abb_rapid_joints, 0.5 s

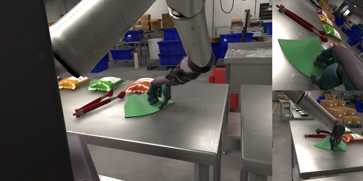R joints 96 53 36 87 30 54 -114, 367 -402 20, 25 11 -96, 88 38 27, 24, tips 16 32 122, 21 70 125, 4 72 125, -12 72 122, -28 74 110. Torso joints 677. Camera -332 -66 297, 90 -33 -27, -36 -93 -7
MoveAbsJ [95.5,52.9,36.3,87.2,30.4,54.4,-113.7], vmax, fine, tool0;
g_MoveTo 23.9;
Set_thumb [15.6,32.4,122.1];
Set_index [21.0,70.3,125.4];
Set_middle [4.2,72.3,125.1];
Set_ring [-12.3,71.7,121.8];
Set_little [-27.7,74.4,109.6];
Set_torso [677.4];

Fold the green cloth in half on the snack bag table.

MoveAbsJ [95.5,53.1,36.2,87.2,30.3,54.1,-113.8], vmax, fine, tool0;
g_MoveTo 53.6;
Set_thumb [15.2,5.4,124.7];
Set_index [21.3,73.9,125.6];
Set_middle [4.3,74.5,125.4];
Set_ring [-12.3,74.6,121.7];
Set_little [-27.7,77.3,109.3];
